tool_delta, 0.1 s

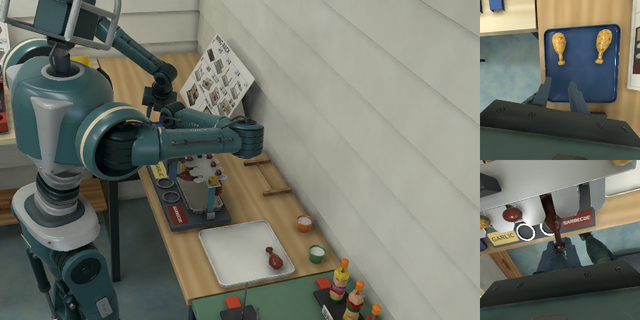R -111 1071 1481, -1 100 -1, 34 -1 -94, 20. L -200 1078 1822, -19 94 29, 98 17 10, 34. Base. Camera 1209, 5 56 83, 100 -9 0

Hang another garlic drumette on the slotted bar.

R501501500500500500498 L506499559497509469500 B500500500
